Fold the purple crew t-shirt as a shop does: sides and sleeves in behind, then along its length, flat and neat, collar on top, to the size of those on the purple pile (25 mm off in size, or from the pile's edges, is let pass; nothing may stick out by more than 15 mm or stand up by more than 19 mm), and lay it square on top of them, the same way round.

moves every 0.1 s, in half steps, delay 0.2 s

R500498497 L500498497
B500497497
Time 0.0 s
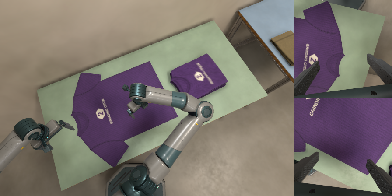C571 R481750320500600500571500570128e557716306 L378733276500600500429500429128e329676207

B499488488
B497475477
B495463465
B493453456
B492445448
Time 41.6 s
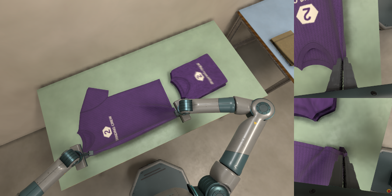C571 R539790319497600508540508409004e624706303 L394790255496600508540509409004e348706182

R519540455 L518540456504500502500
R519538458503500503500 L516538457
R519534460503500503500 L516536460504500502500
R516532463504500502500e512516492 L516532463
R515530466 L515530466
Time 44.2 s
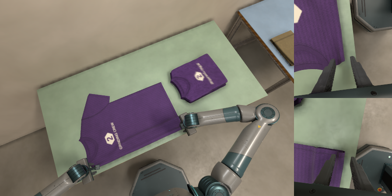C571 R548798300499600503540504409040e631712298 L402798236499600504541504409040e346711174

R500494497499500498500 L502494499497500500500
R500498497
hold
hold
hold
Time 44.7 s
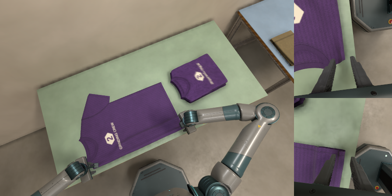C571 R547794301500600500540500409040e630710299 L402795237500600500541500409040e347709175

hold
R495492510 L495492510
R490484522e488482508 L490484522
R484474537 L484476537
R479470547500500500504 L482470547501500502504
R476464555 L479466555e505474530
R471464562 L475464563
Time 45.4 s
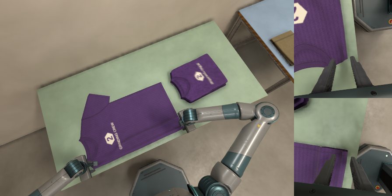C571 R546793303500600500540500409040e629708300 L401793240500600500541500409040e347708177

R467466570 L470466570
R464470575 L467470578
R461478583 L465478585
R459486588 L463486589
R459494593e442492534 L461494593e515490564
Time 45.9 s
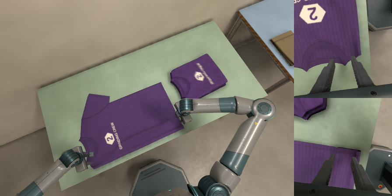C571 R541787314501600500540499408044e623704303 L397787250500600500541500409044e348704183

R459498593e439494533 L461496596e517492567
R458502596e436496533 L461500596e519492568
R457504594e434498533 L461502596
R459506593 L461506593
R460508589 L462510591
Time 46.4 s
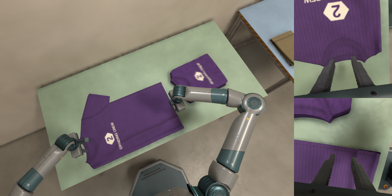C571 R533785332501600499540499408044e612703309 L389785268500600500541500409044e351702195

R462512585 L463512586
R465516580 L467514581
R467516573 L469516574
R471518564503500500506 L472518566503500500506
R474516556 L477518556
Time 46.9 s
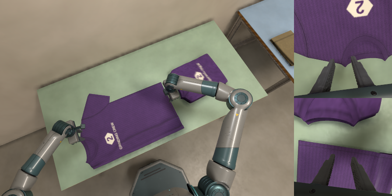C571 R524788351501600499540499408044e600704315 L381788288500600500541500409044e355703208

R479516547 L481514545
R488510532 L488510532
hold
hold
hold
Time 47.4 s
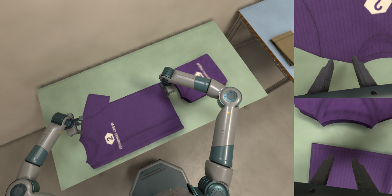C571 R519791362501600500540499408050e591707318 L376791299500600500541500409050e358707216

hold
R500500497
hold
hold
hold
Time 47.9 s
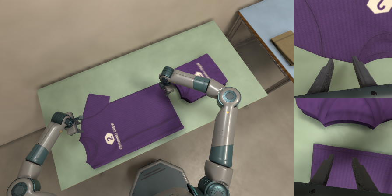C571 R519791363501600500540500408050e590707318 L376791300500600501541501409050e359707217

R502502499500500500494 L500502497500500500494
R502508499 L500508497
R502518499 L502518499
R500528500 L502528499
R500536500 L503538500e506518516
R500544500 L500544500e506520516
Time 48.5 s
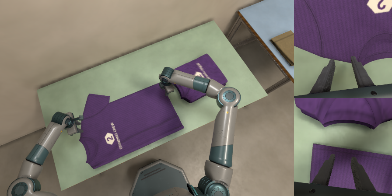C571 R519793363501600500540500408044e590708319 L376793300500600501541501409044e359707217

R500548500 L501548502e506524516
R502550499 L500550500e506526516
R499546498 L500548500500500500500
R500542497e490522503 L500542500
R500532500e485516505 L502532499
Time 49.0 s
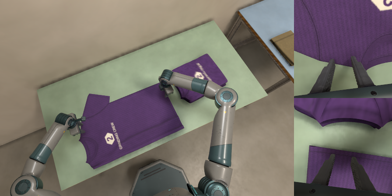C571 R519801363501600500540500408044e589712319 L376801300500600500541500409044e359711219

R500522500e491512502 L502522499
Re491506502 L502512499
R502506499
hold
hold
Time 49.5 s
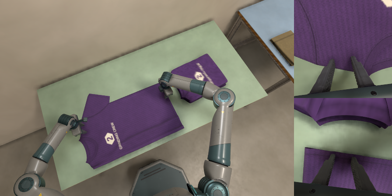C571 R519807363501600500540500408044e588715320 L376808300500600500541500409044e359714220

hold
R502504499500500500492 L502502499500500500491
hold
hold
L500502497500500500503
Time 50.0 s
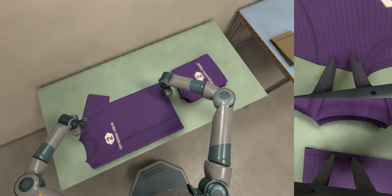C571 R519808363501600500540500408044e588715320 L376808300500600500541500409037e360714220

hold
hold
hold
hold
R500504497500500500494 L502502499500500500490
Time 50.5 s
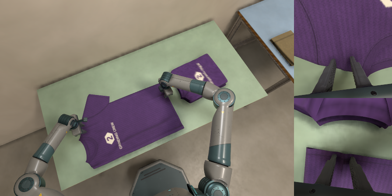C571 R519808363501600500540500408036e588715320 L376808300500600500540500409038e360714220

L502502499500500500490
L502502499500500500497
L499502498500500500503
R503504497500500500492 L499502498500500500493
hold
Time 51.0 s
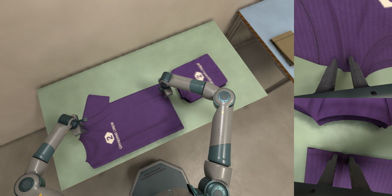C571 R519808363501600500540500408030e588715320 L376808300500600500540500409030e360714220

hold
hold
R502504499500500500494 L500502497501500502493
hold
hold
hold
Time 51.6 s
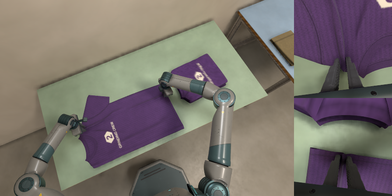C571 R519808363500600500540500408017e588715320 L376808300500600500540500409017e360714220

hold
R503504497500500500493 L500502497500500500494
hold
hold
hold
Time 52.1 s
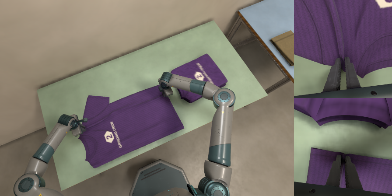C571 R519808363500600500540500408011e588715320 L376808300500600501540501409012e359714220

R502504499500500500496 L500502500498500501495
hold
R502504499500500500503 L500502500500500500503
L500502497500500500500
R503504497500500500495 L500502497500500500495
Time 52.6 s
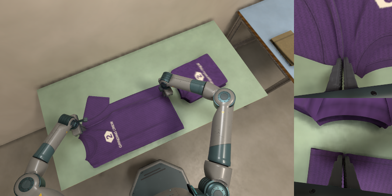C571 R519807363500600501540500408005e588715320 L376808300500600500540500409005e360714220

hold
hold
hold
hold
hold
hold
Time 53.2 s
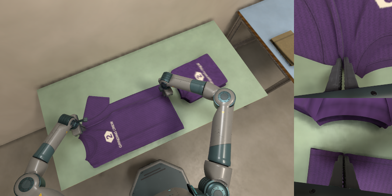C571 R519807363500600501540501408003e588715320 L376808300500600500540500408006e360714220

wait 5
R503498497 L500496497
R503492497 L500490497
R503482495 L500482494
R503474495 L500472494
R503464495 L502464493
R505460493 L501458492
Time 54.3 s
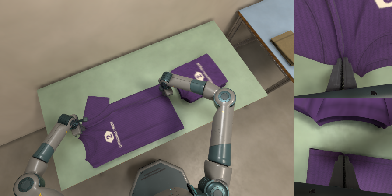C571 R519807363500600500540500408003e589715320 L376807300500600500540500409004e359714220

R505454490 L502454490
R507452489 L502450487
R508446488 L504446486
R508440485 L507442484
R509436482 L507438481
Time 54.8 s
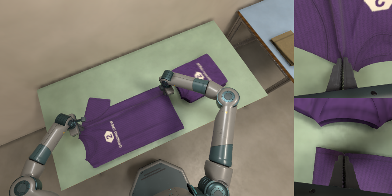C571 R520799362500600501540501408003e591711319 L376798299500600500540501408004e359710218

R509434479 L507434478
R513432476 L509432474
R514430470e517464489 L511428470e496464477
R518426466e520460486 L514426464e495460473
R517424462 L516424460
